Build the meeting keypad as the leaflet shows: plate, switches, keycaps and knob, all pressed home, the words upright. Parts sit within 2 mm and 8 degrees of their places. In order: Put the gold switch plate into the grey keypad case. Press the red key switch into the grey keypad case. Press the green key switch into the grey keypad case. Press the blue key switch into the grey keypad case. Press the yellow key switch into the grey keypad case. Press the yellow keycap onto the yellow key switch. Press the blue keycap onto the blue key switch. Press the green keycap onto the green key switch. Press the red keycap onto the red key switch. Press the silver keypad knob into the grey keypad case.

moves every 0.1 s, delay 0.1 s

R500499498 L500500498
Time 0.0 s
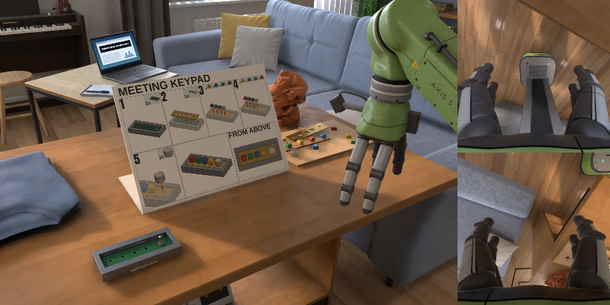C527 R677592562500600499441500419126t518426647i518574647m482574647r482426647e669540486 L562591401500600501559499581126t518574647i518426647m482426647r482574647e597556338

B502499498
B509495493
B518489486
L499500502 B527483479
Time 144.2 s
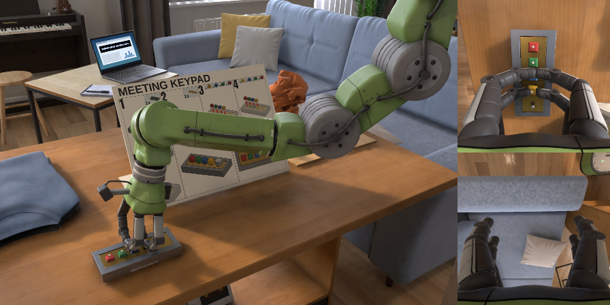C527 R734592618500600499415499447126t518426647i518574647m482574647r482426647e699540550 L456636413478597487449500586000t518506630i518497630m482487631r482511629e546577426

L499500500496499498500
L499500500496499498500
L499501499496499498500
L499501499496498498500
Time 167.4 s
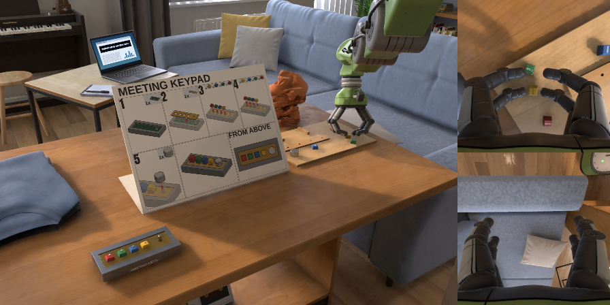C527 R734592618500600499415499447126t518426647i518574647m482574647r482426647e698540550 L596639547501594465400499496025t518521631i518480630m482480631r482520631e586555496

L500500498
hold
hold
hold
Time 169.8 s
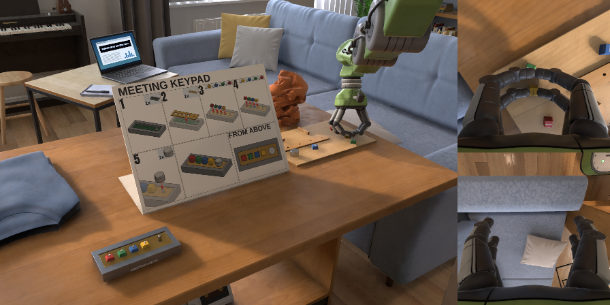C527 R734592618500600499415499447126t518426647i518574647m482574647r482426647e699541550 L596639548501594466400499496000t518507630i518495630m482487631r482513631e586557495

hold
L500494497e500506498
L500485496
L499478494501502500500
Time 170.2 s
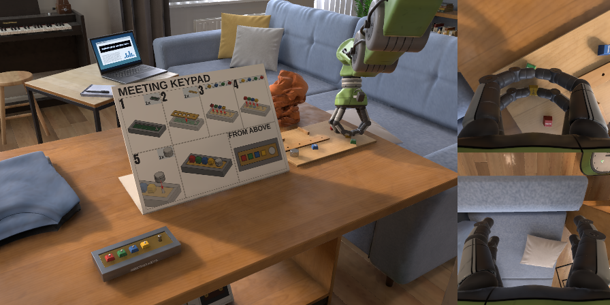C527 R734592618500600499415499447126t518426647i518574647m482574647r482426647e699541550 L596636547501594466400499496000t518507630i518495630m482487631r482513631e586561493

L495474489502506499500e498514485
L490476483502511498500
L482479479503516498500
L476482475504519498500
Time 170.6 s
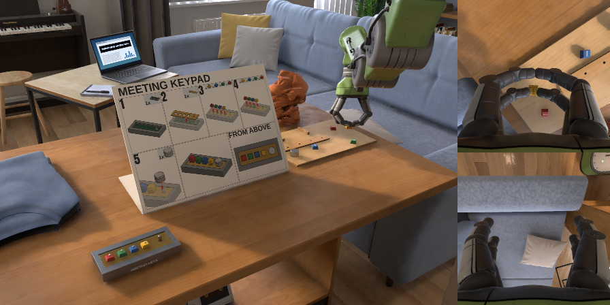C527 R734592618500600499415499447126t518426647i518574647m482574647r482426647e699541550 L592627542498595470401501511000t518507630i518495630m482487631r482513631e584567483

L472486472504519498500
L470490470504519498500
L469494469504520498500
L469496466504520498500
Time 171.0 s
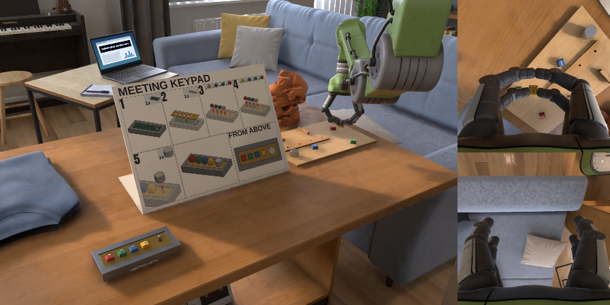C527 R734592618500600499415499447126t518426647i518574647m482574647r482426647e699541550 L580622531494598479408503538000t518507630i518495630m482487631r482513631e580571467

L469497463504520498500
L467498460504519498500
L464498458504519498500
L462498457504520498500
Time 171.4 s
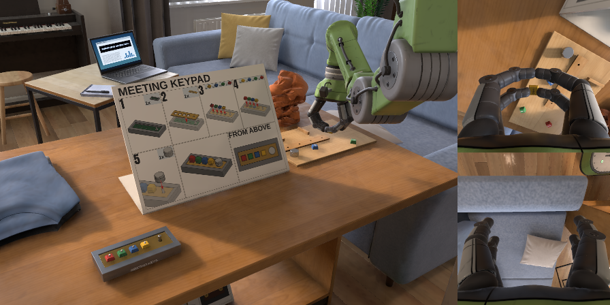C527 R734592618500600499415499447126t518426647i518574647m482574647r482426647e699541550 L567621515493599489422502562000t518507630i518495630m482487631r482513631e577574446

L462498458504520498500
L461498460504516499500
L460499463502511500500
L458501465501506500500
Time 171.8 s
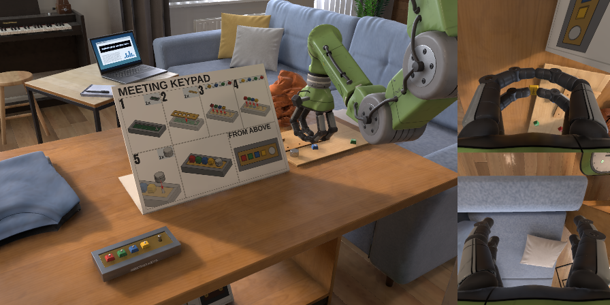C527 R734592618500600499415499447126t518426647i518574647m482574647r482426647e699541550 L551620498494600496438499578000t518507630i518495630m482487631r482513631e578575429

L454501468
L452501469
L453502470
Re500498500 L454503468e499504503
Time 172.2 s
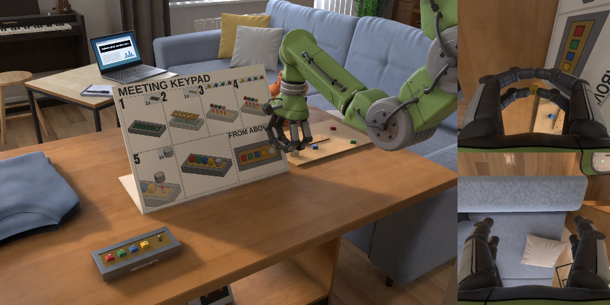C527 R734592618500600499415499447126t518426647i518574647m482574647r482426647e699541550 L532621486495600497439499580000t518507630i518495630m482487631r482513631e580574427

L456501467498501502500
L458499466498501503500
L457500466498501504500
L455500467498501505500
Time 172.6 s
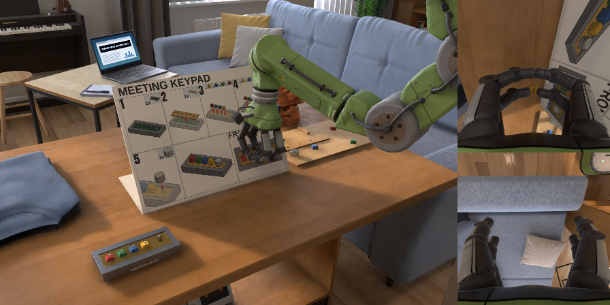C527 R734592618500600499415499447126t518426647i518574647m482574647r482426647e699540550 L515621472492600495440499580000t518507630i518495630m482487631r482513631e578575428

L451500467497500504500
L451500466497500504500
L452499465497501504500
L456499463497501505500
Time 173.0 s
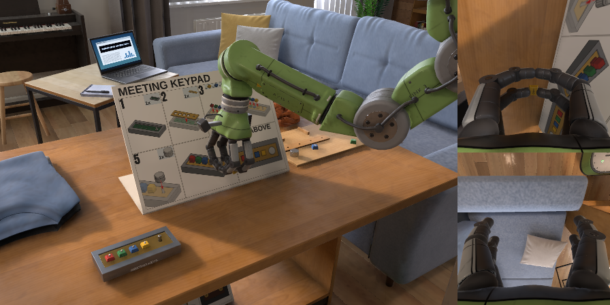C527 R734592618500600499415499447126t518426647i518574647m482574647r482426647e699540550 L496621458488599492441499581000t518507630i518495630m482487631r482513631e571575432

L459498461497501505500
L463500459497501505500
L464502458497501506500
L465505457497501506500
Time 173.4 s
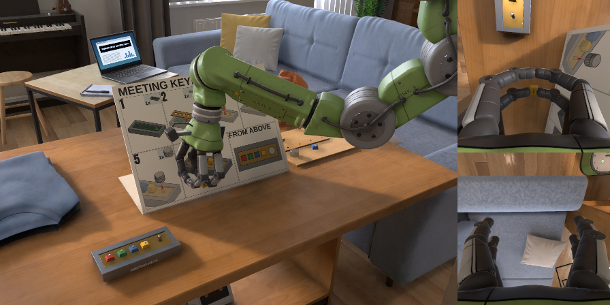C527 R734592618500600499415499447126t518426647i518574647m482574647r482426647e699540550 L480621441481598489442498582000t518507630i518495630m482487631r482513631e564575432

L465508456496501506500
L465510455496501506500
L465510456497501506500
L468512460497501505500
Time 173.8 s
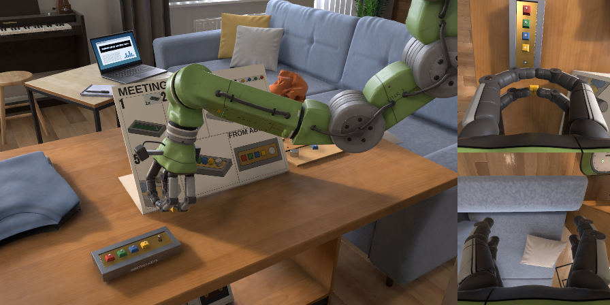C527 R734592618500600499415499447126t518426647i518574647m482574647r482426647e699540550 L466624423474596485444498582000t518507630i518495630m482487631r482513631e557576429

L474515467498501504500
L480516476
L486515484
L491511490
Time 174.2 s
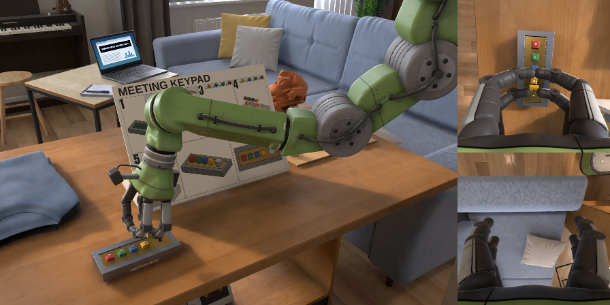C527 R734592617500600499415499447126t518426647i518574647m482574647r482426647e699540550 L457631413472595484444498583000t518507630i518495630m482487631r482513631e551577427

hold
L500502498
hold
hold
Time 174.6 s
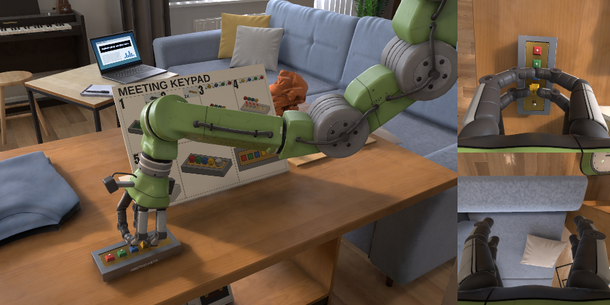C527 R734592618500600499415499447126t518426647i518574647m482574647r482426647e699540550 L456632412471594483444498583000t518507630i518495630m482487631r482513631e550577427

hold
hold
L499501499
L499502500
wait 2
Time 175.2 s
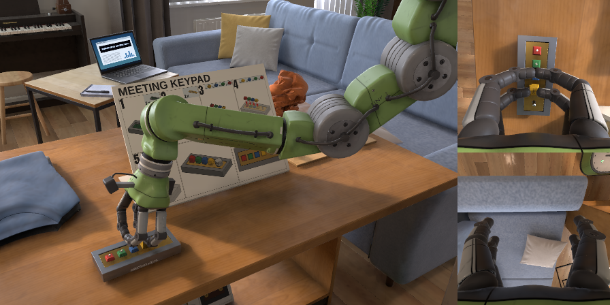C527 R734592618500600499415499447126t518426647i518574647m482574647r482426647e699540550 L456632412471594483444498583000t518507630i518495630m482487631r482512631e550577427

hold
L500500499
L500499500
hold
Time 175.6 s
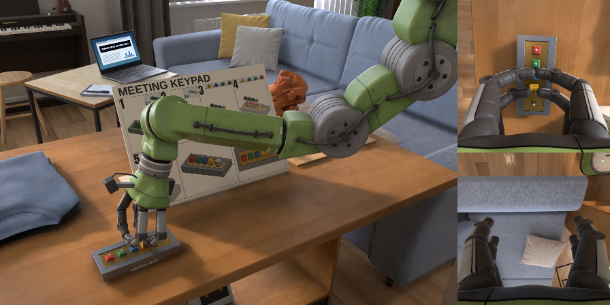C527 R734592618500600499415499447126t518426647i518574647m482574647r482426647e699540550 L456632412471594483444498583000t518507630i518495630m482487631r482512631e550577427

hold
L499500499
L498500500
hold
hold
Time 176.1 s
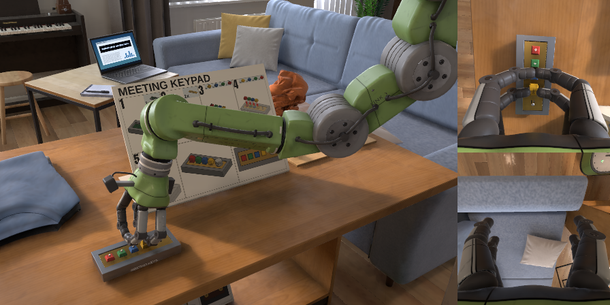C527 R734592618500600499415499447126t518426647i518574647m482574647r482426647e699540550 L456632413471594483444498583000t518507630i518495630m482487631r482512631e550577427

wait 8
L500501499
L500502499
L499502499
L499502499
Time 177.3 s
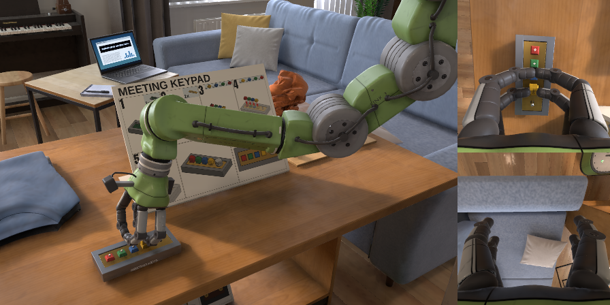C527 R734592618500600499415499447126t518426647i518574647m482574647r482426647e699540550 L456632413471594483444498583000t518507630i518495630m482487631r482512631e550577427

L500503499
hold
L500503500
hold
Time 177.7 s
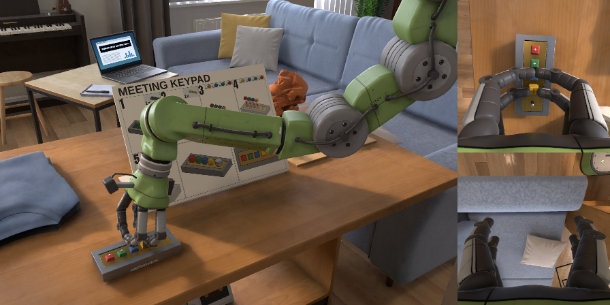C527 R734592618500600499415499447126t518426647i518574647m482574647r482426647e699540550 L456633413471594483444498583000t518507630i518495630m482487631r482512631e550577427

hold
hold
hold
hold
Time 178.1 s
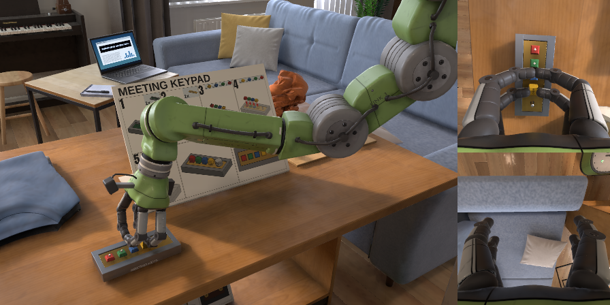C527 R734592617500600499415499447126t518426647i518574647m482574647r482426647e699540550 L456633413471594483444498583000t518507630i518495630m482487631r482512631e550577427

L499501499
hold
hold
hold
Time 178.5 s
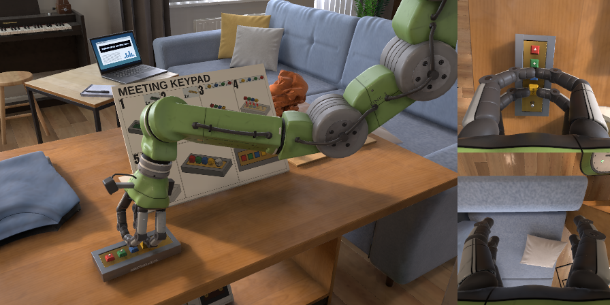C527 R734592618500600499415499447126t518426647i518574647m482574647r482426647e699540550 L456633413471594483444498583000t518507630i518495630m482487631r482512631e550577427

Lt500495497i500507496m500509496r500492496
L499502499i500508495m500510495r500491495
L499503499
L500504499t500495497
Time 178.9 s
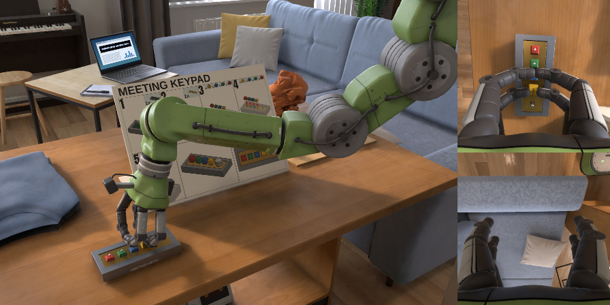C527 R734592618500600499415499447126t518426647i518574647m482574647r482426647e699540550 L456633413471594483444498583000t518507630i518496630m482487631r482512630e550577427

L500504499
L500505499
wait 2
L501506499
hold
L501507499
L501508499
L501509499
hold
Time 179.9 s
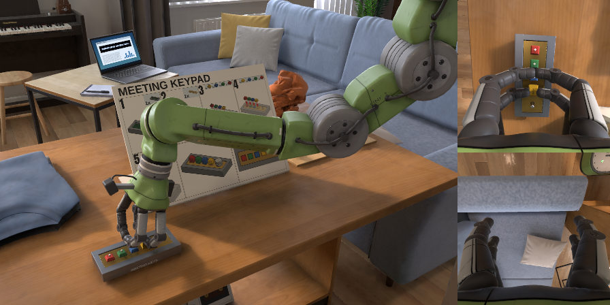C527 R734592618500600499415499447126t518426647i518574647m482574647r482426647e699540550 L455634413471594484445497583000t518507630i518496630m482487630r482512630e550577427

L502510499
hold
L502511499
hold
L499501499500500500500
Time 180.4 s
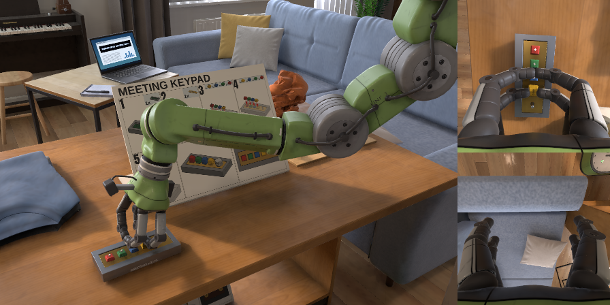C527 R734592618500600499415499447126t518426647i518574647m482574647r482426647e699540550 L455634413471594484445497583000t518507630i518496630m482486629r482513629e550577427

hold
hold
hold
hold
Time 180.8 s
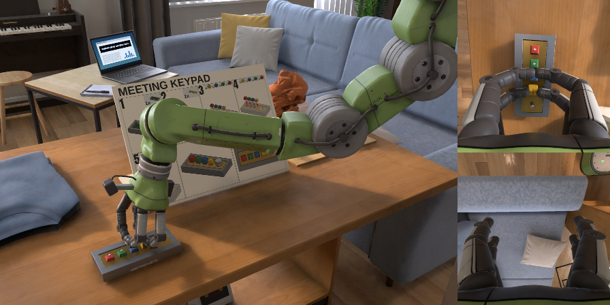C527 R734592618500600499415499447126t518426647i518574647m482574647r482426647e699540550 L455634413471594484445497583000t518507630i518496630m482486630r482512630e550577427

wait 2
L499501498t500500499i500501498m500506497r500496498
L499500498t500508500i500491500m500499499r500503500
Lt500513502i500485501m500494500r500507501
Li500486501m500493500r500508500
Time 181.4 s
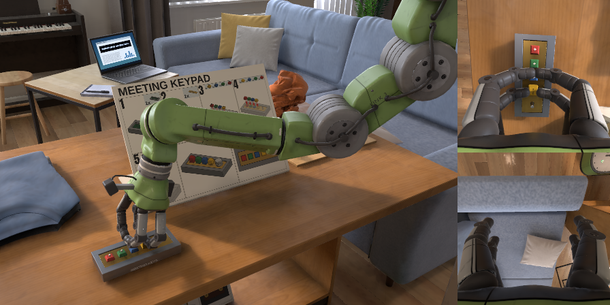C527 R734592618500600499415499447126t518426647i518574647m482574647r482426647e699540550 L455634413471594484445497583003t518511630i518492629m482486630r482513630e550577427

Lt500506500m500494501r500506501
L500500499t500502499r500503500
hold
hold
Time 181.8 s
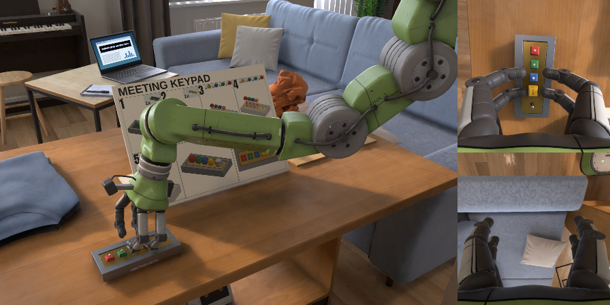C527 R734592618500600499415499447126t518426647i518574647m482574647r482426647e699540550 L455634413471594484445497583024t518520630i518480630m482480631r482520631e550577427

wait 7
L500499499
L500498499
L499497499
L499496500
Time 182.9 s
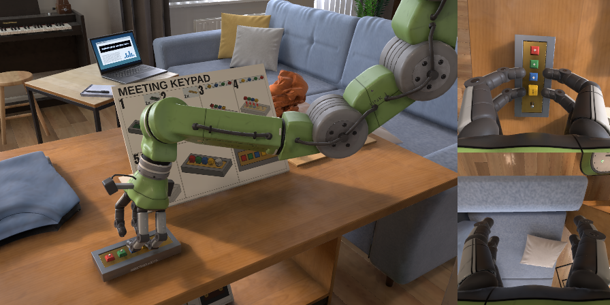C527 R734592618500600499415499447126t518426647i518574647m482574647r482426647e699540550 L455633413471594484445497583024t518520630i518480630m482480631r482520631e550577427

L500495500
L500493500
L500492499
hold
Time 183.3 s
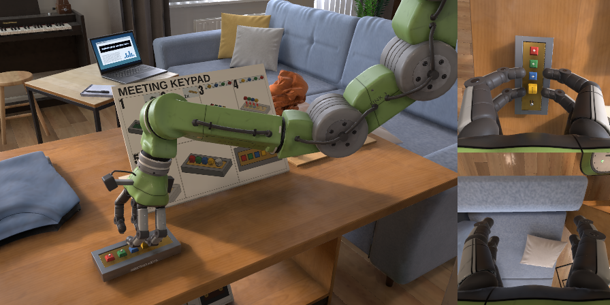C527 R734592618500600499415499447126t518426647i518574647m482574647r482426647e699540550 L455630413470594484445497583024t518520630i518480630m482480631r482520631e550576427

hold
hold
hold
L505494504501500499500
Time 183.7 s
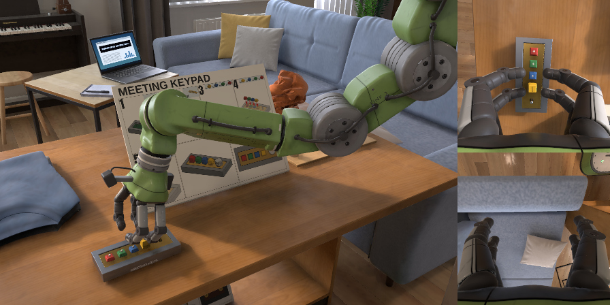C527 R734592618500600499415499447126t518426647i518574647m482574647r482426647e699540550 L455630413471594484445497583024t518520630i518480630m482480631r482520631e550576427

L511488510501500498500
L518483517501499498500
L524483524502499497500
L528488531502499496500
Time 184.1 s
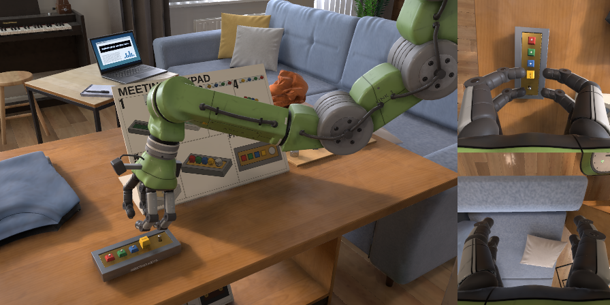C527 R734592618500600499415500447126t518426647i518574647m482574647r482426647e699540550 L462624420473595485444497583024t518520630i518480630m482480631r482520631e555576429

L530494536503499495500
L531497538503499494500
L532498537503499494500
L532499537504499494500
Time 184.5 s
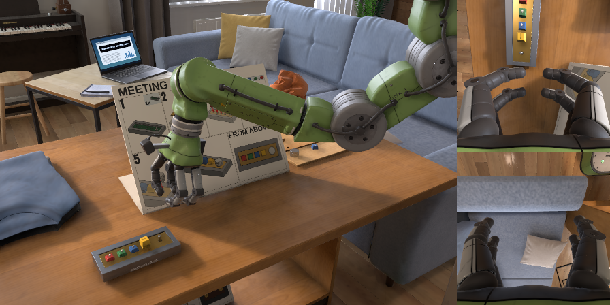C527 R734592618500600499415500447126t518426647i518574647m482574647r482426647e699540550 L475622436480597488442498582024t518520630i518480630m482480631r482520631e562576431

L533499538504499494500
L534498536503499495500
L535499535503499495500
L537500533503499496500
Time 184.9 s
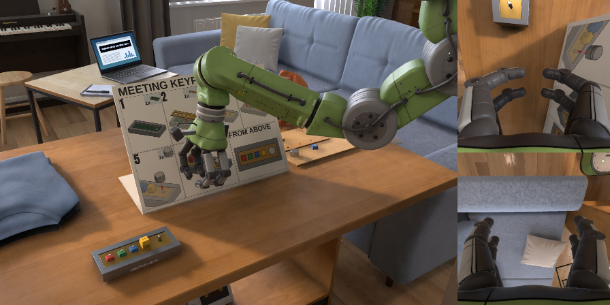C527 R734592618500600499415500447126t518426647i518574647m482574647r482426647e699540550 L490621452486599492441498581024t518520630i518480630m482480631r482520631e569575432

L538501532503500496500
L540500531502500497500
L540499531502499497500
L542499531502499497500
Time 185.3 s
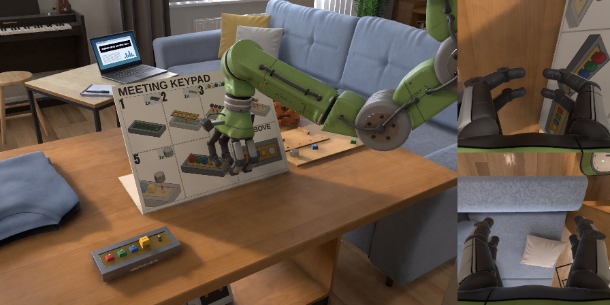C527 R734592618500600499415500447126t518426647i518574647m482574647r482426647e699540550 L506621466489599494440498580024t518520630i518480630m482480631r482520631e576575430

L543499530502499496500
L543499529502499497500
L542499528502498497500
L545501528501494498500
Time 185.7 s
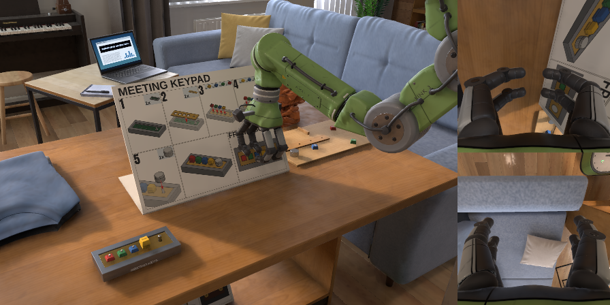C527 R734592618500600499415500447126t518426647i518574647m482574647r482426647e699541550 L524620479492600496439499579024t518520630i518480630m482480631r482520631e579576427

L548501528499491499500
L548500530499489500500
L546499531499489500500
L541500530499489499500
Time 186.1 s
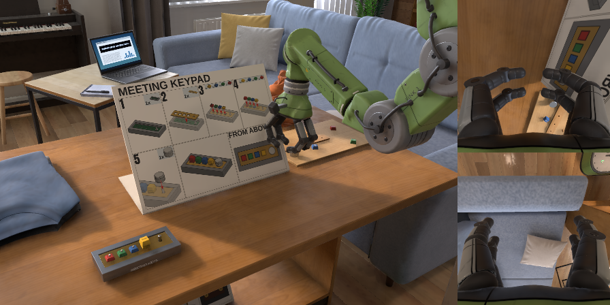C527 R734592618500600499415500447126t518426647i518574647m482574647r482426647e699541550 L543620492492599493428500569024t518520630i518480630m482480631r482520631e578576428

L534500529499489499500
Re501499500 L527499529499486500500e495493524
L522499529499483500500e496488527
L518500527498481500500
